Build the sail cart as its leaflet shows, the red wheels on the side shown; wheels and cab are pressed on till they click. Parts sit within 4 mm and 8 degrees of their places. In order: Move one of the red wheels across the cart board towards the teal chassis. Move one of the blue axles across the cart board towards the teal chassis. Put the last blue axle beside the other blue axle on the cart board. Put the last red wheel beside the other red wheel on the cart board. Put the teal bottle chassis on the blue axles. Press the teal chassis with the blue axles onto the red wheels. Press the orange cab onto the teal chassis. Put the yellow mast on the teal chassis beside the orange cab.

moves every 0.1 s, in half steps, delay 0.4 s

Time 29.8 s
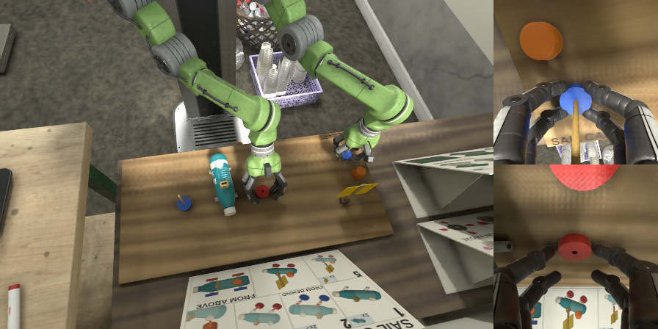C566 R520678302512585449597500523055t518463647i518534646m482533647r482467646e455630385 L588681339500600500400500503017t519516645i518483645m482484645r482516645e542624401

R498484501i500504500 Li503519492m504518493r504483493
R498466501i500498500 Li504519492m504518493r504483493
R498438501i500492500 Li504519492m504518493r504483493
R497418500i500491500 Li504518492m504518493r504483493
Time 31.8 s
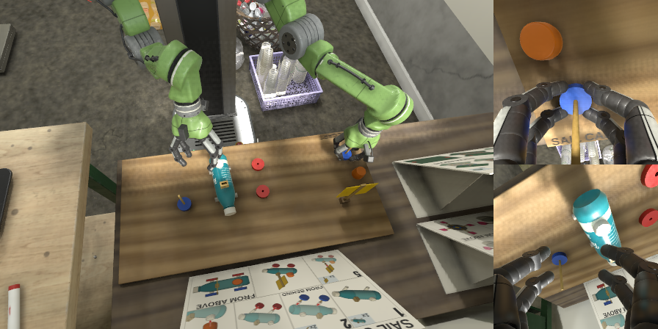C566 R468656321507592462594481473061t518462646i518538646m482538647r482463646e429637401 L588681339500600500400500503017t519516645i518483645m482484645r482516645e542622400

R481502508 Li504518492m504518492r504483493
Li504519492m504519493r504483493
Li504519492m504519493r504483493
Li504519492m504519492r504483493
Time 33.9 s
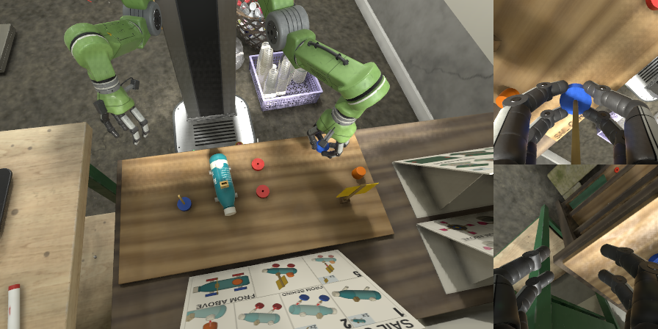C566 R418667345507594467589479459061t518462646i518538646m482538647r482463646e423639435 L558661334500600501427500569017t519516645i518483645m482483645r482516645e530619403

Re501490507 L415492488500536503500i504519492m504519492r504483493e478494497
L415492486500538500500i504519492m504519492r504483493
Re499504498 L416494487500538500500i504519492m504519492r504483493e477486493
L415492488500536503500i504519492m504519492r504483493e475488491
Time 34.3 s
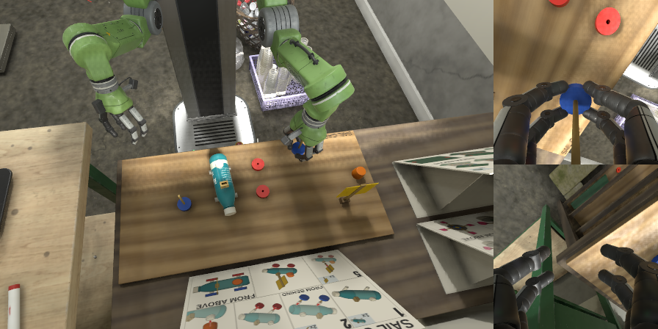C566 R417667345506594467589480459061t518462646i518538646m482538647r482463646e423637436 L539659331500600501449499586017t519516645i518483645m482483645r482516645e524617403

L416490490500536503500i504519492m504519492r504483493
L416490487500536503500i504518492m504519492r504483493
L415492488501536502500i504518492m504519492r504483493
L415492488500538500500i504518492m504519492r504483493
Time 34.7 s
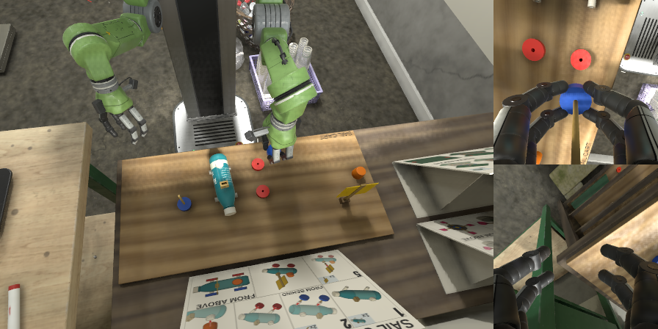C566 R417667345506594467589480459061t518462646i518538646m482538647r482463646e423637436 L520658328501600501475499597017t519516645i518483645m482483645r482516645e518615402

L416492487498538501500i504519492m504519492r504483493
L416490487500536503500i504519492m504519492r504483493
L416490490500536503500i504519492m504519492r504483493
L417490489498536501500i504519492m504519492r504483493e466496476
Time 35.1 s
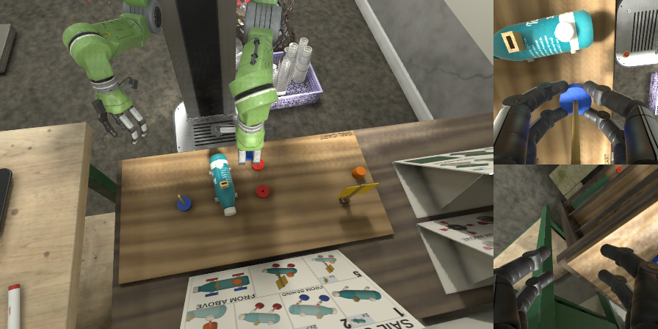C566 R417667345506594467589480459061t518462646i518538646m482538647r482463646e423637436 L501656325501600501503499600017t519516645i518483645m482483645r482516645e512613398

Re501496504 L416492487498536501500i504518492m504519492r504483493e462500471
L416492487500536503500i504518492m504519492r504483493
L417490489498538501500i504518492m504519492r504483493
L420496489498538501500i504519492m504519492r504483493
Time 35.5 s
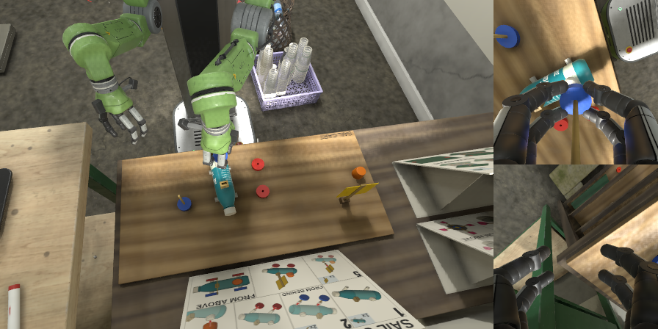C566 R417667345506594467589480459061t518462646i518538646m482538647r482463646e423638436 L483654322501600501531499595017t519516645i518483645m482483645r482516645e505612392

L433508492498536501500i504519492m504519492r504483493
L449526494500536503500i504519492m504519492r504483493
L473552498500536503500i504518492m504519492r504483493
L492570499498536501500i504518492m504519492r505483493
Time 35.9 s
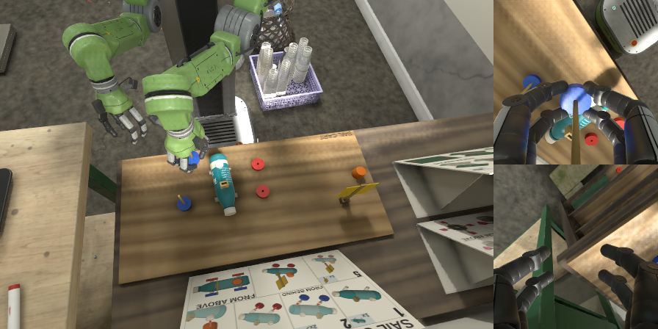C566 R417667345506594467589480459061t518462646i518538646m482538647r482463646e423637436 L464653319501600501557499582017t519516645i518483645m482483645r482516645e495609386

L501578502498534501500i504518492m504519492r505483493
L504574502498532501500i504518492m504519492r505483493
L504556502498524501500i504518492m505519492r505483493e505530506
Re500502500 L504536502498516501500i504518492m505519492r505483493
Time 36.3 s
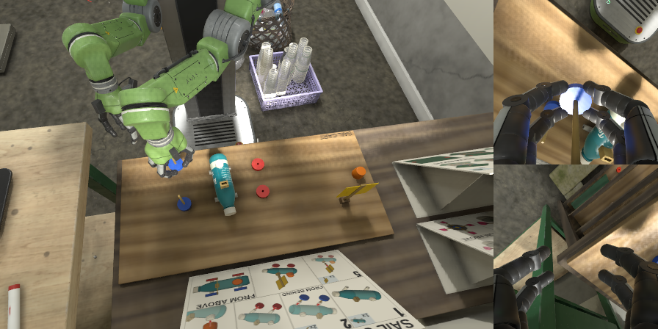C566 R417667345506594467589480459061t518462646i518538646m482538647r482463646e423637436 L456664317501600501577499564017t519516645i518483645m482483645r482516645e492613384

L504518502i504518492m505519492r505483493
Li504518492m505519492r505483493
Li504518492m505519492r505483493
Li505518492m505519492r505483493
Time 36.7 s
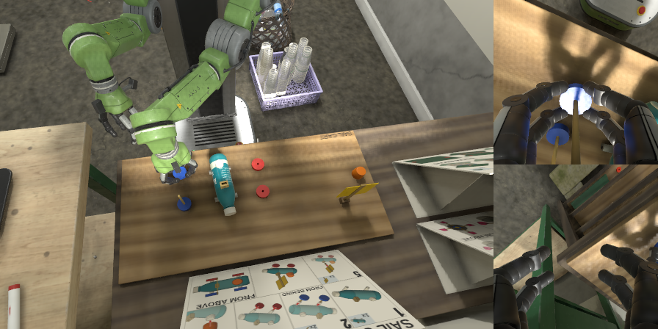C566 R417667345506594467589480459061t518462646i518538646m482538647r482463646e423637436 L457676318501600501588499548017t519516645i518483645m482483645r482516645e492618385

L501500502i505518492m505519492r505483493
Li505518492m505519492r505483493
Li505518492m505519492r505483493
R504498502 Li505518493m505519493r505483493
Li505518493m505519493r505483493
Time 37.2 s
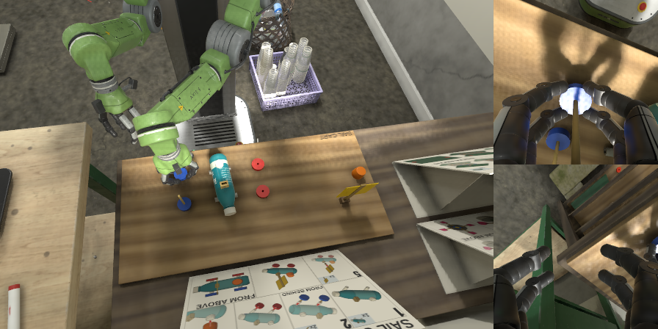C566 R417667345506594467589480459061t518462646i518538646m482538647r482463646e423637436 L457677317500600501588499548017t519516645i518483645m482483645r482516645e492619385

Li505518492m505519492r505483493
Li505518492m505519492r505483493
Li505518492m505519492r505484493
L501500502i505518493m505518493r505484494
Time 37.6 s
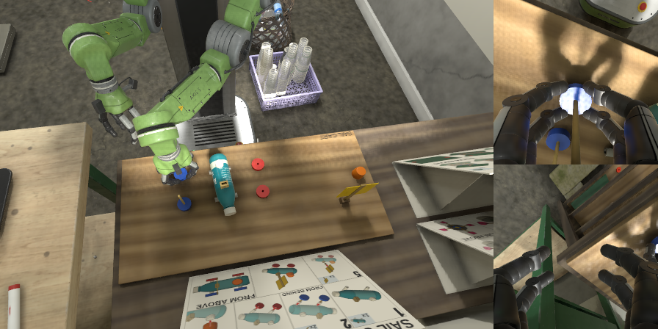C566 R417667345506594467589480459061t518462646i518538646m482538647r482463646e423637436 L457677317500600501588499548017t519516645i518483645m482483646r482516645e492619385

L503504500t499485494i505517493m505518493r505484494
L504510502i505517493m505518493r505484494
L504512502i505517493m505518493r505484494
L503510500i505517493m505518493r505485494
L503506500i505516493m505517493r505485494
L501504502t499493497i502508497m502509497r502492497
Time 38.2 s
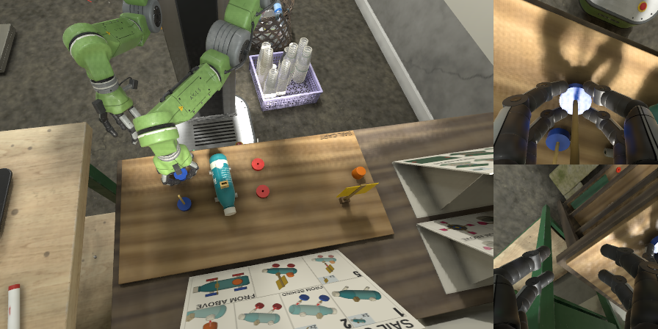C566 R417667345506594467589480459061t518462646i518538646m482538647r482463646e423637436 L457678317500600501588499548017t519516645i518483645m482483646r482516646e492619385

Lt500501500i500501500m500501500r500499500
Li500499500m500499500r500501500
Lt500501500i500499500m500498500r500501500
Lt500501500i500498500m500497500r500502500
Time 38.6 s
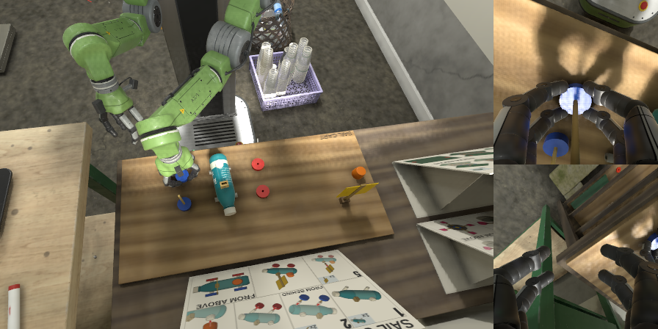C566 R417667345506594467589480459061t518462646i518538646m482538647r482463646e423637436 L457680317500600501588499548017t519516646i518483645m482483646r482516646e493619385

Lt500502500i500498500m500497500r500503500
Lt499509500i500491500m500489501r500510500
Lt499515500i500485500m500485501r500515500
Lm500483500
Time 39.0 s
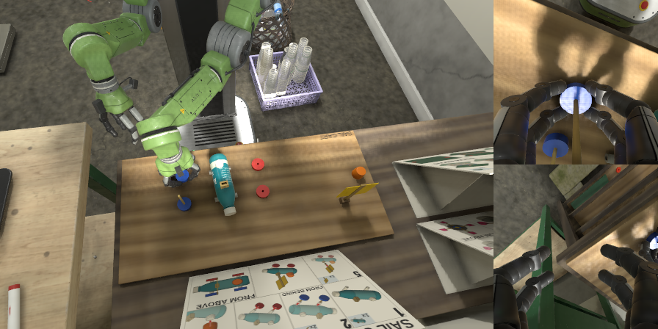C566 R417667345506594467589480459061t518462646i518538646m482538647r482463646e423637436 L457680317500600501588499548022t519519646i518480646m482482646r482518646e493619385

Lt500505500i500494500m500485500r500506500
Li500500501m500489500r500500501
Li500502501m500493501
Li500502501m500498501
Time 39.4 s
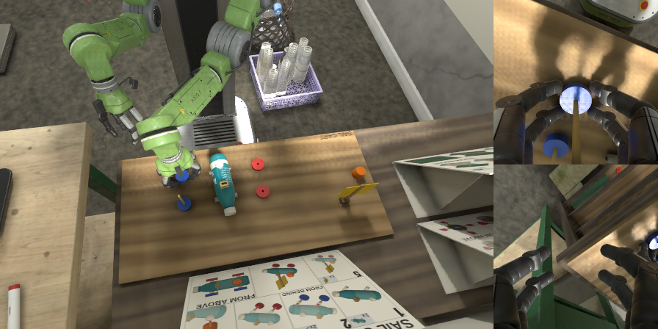C566 R417667345506594467589480459061t518462646i518538646m482538647r482463646e423637436 L457680317500600501588499548044t518530646i518470646m482474646r482529646e493619385

Lm500505501r500498500
Li500502500m500507500
Li500502500m500508500
Li500501500m500509500
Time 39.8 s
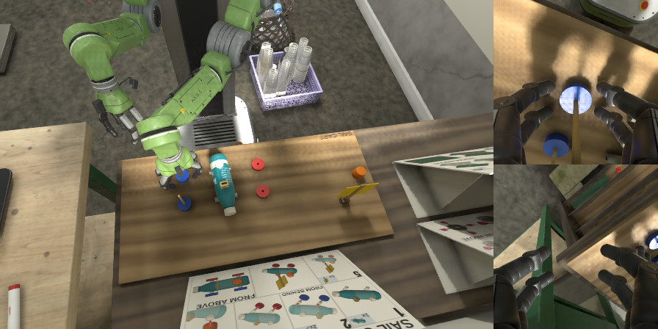C566 R417667345506594467589480459061t518462646i518538646m482538647r482463646e423637436 L457680317500600501588499548049t519532646i518467647m482461646r482533647e493619385

Lm500508500
Lm500508500
R504496499498494501500 Lm500507499
R509494495500484503500
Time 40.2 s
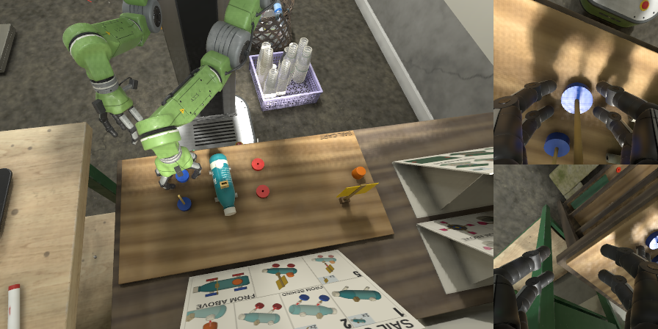C566 R417667345506594467589480459061t518462646i518538646m482538647r482463646e423637436 L457680317500600500588500548047t519532646i518469647m482464647r482532647e493619385

R517490492499476506500
R520488490499470506500 L502492503i500499500m500499500
R521488488501464507500 L502476503m500497501
R520486487501464507500 L501448502i500500499m500496501
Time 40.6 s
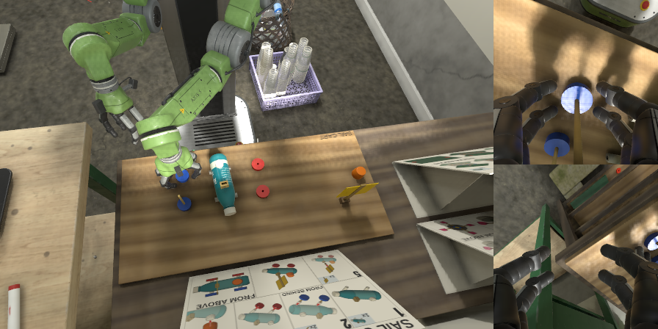C566 R418666344507594467591481464061t518462646i518538646m482538647r482463646e423637435 L457680317500600500588500548047t519532646i518469647m482471646r482531647e493620385

R521486488499464506500 L501422502i500501500
R521488488499464506500t500495500i500505500m500506500r500494500 L507408499500502500500t500505500i500494500m500493500r500506500
R521488488501464507500t500489500i500511500m500512500r500488500 L520410500500504500500t500511501i500489501m500488500r500512500
R521486488501464507500t500484500i500516500m500516500r500483500 L542428495502510499500t500516500i500484500m500483500r500517500e511482489
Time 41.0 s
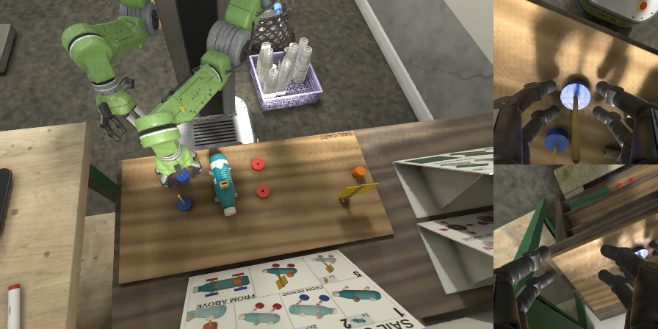C566 R422664341510595469598486488061t518462646i518538646m482538647r482463646e421637430 L457675317500600501588500548048t519532646i518468647m482470647r482531647e493618385

R520486487498464507500t500483500i500518500m500518500r500482500e498498484 L570452488502516499500t500515500i500484500m500484500r500516500e527492492
R520486487498464507500t500485500i500515500m500515500r500485500 L592470484500520500500
R523486487501464507500 L602478484500522500500
R521488488501464507500 L593492485500520500500
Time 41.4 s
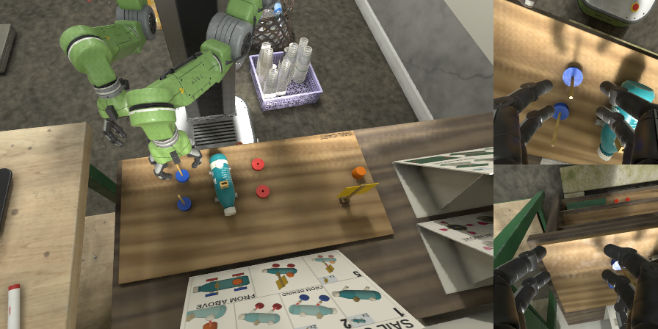C566 R427661339513595473598491516080t518451647i518548647m482548647r482452647e420636425 L462657317500600500590500544067t519542647i518459647m482459647r482541647e494613384

R521486488499464506500 L575510489499516498500
R521486488499466506500i500501500 L551524493500510497500
R519488488499468506500 L523526497
R514490492499472506500t500501500 L507520499
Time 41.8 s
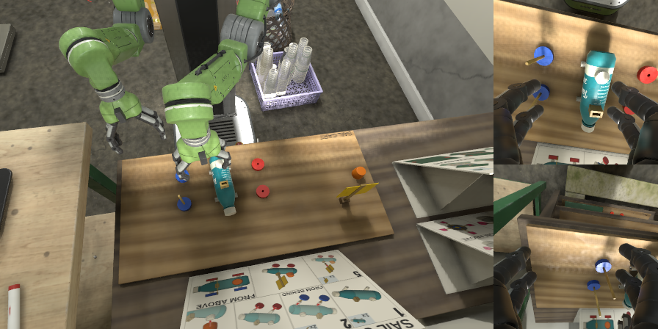C566 R431659335515596476591496542109t518437647i518562647m482562647r482438647e420634419 L482652313499600499596501530087t519552647i518448647m482449647r482551647e503613384

R509492495500482503500 L501510502
R506496498500490503500
L501500504500502500500
hold
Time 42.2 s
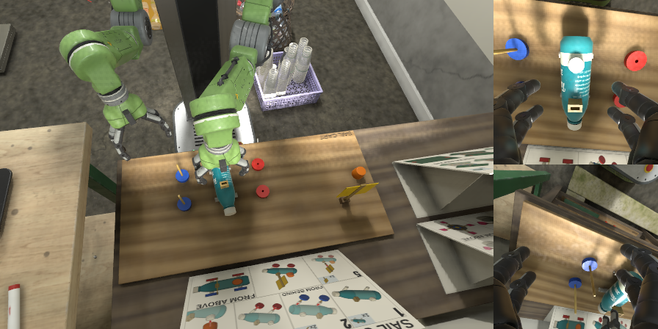C566 R435656333516597480578500563110t518436647i518563647m482562647r482438647e420631413 L489658312500600500597500525087t519552647i518448647m482449647r482551647e506616384

hold
hold
L498508501
L498522501498498501500t500494500i500502500m500502500r500498500
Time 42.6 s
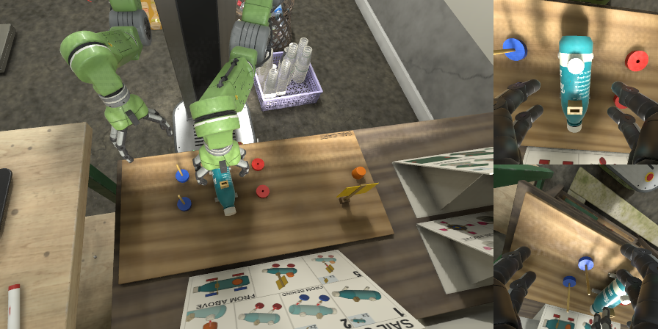C566 R436656332516597481575501567110t518437647i518563647m482562647r482438647e420631412 L489658312500600500597500524087t519552647i518448647m482449647r482551647e506617384

L498540501i500504500m500504500r500495500
L501552502
L501550502t500498500i500504500m500504500r500495500
L501538502i500504500m500503500
L498524501
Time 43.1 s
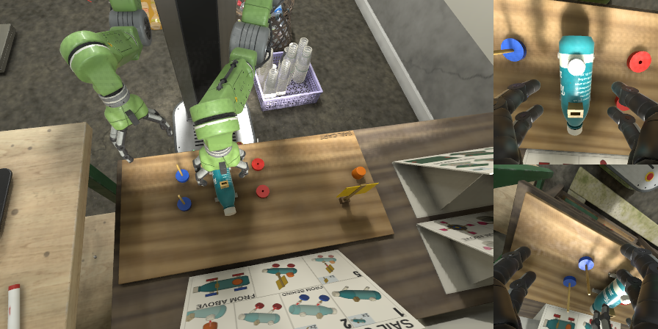C566 R436656332516597481575501566110t518437647i518563647m482562647r482438647e420631412 L488662312500600499597500525084t519549647i518449647m482449647r482551647e506619385

L500512503t500496500i500510499m500510499r500490499
L500504503t500501500i500501500m500501500r500499500
Lt500495500i500508500m500508500r500493500
Lt500501500i500496500m500496500r500505500
